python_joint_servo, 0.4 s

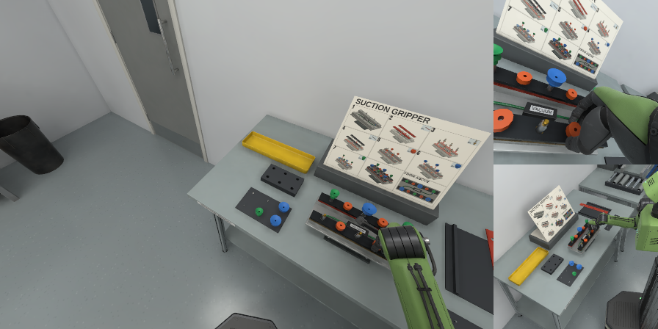R joints -5 30 119 -90 55, 426 -350 968, 0 0 -100, 69 -72 0, 23, tips 15 27 125, 24 64 126, 6 66 126, -10 40 66. Torso joints 844. Base. Camera 128 13 1597, 66 11 -74, 17 -99 0
arm.servo_j([-0.087, 0.523, 2.074, -1.575, 0.966])
arm.gripper.move(0.023)
arm.move_thumb(0.015, 0.027, 0.125)
arm.move_index(0.024, 0.064, 0.126)
arm.move_middle(0.006, 0.066, 0.126)
arm.move_ring(-0.010, 0.040, 0.066)
torso.move(0.844)
base.move(0.000, 0.000, 0.000)

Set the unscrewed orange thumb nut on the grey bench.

arm.gripper.move(0.006)
arm.move_thumb(0.016, 0.038, 0.122)
arm.move_index(0.023, 0.060, 0.124)
arm.move_middle(0.006, 0.060, 0.124)
arm.move_ring(-0.010, 0.040, 0.063)
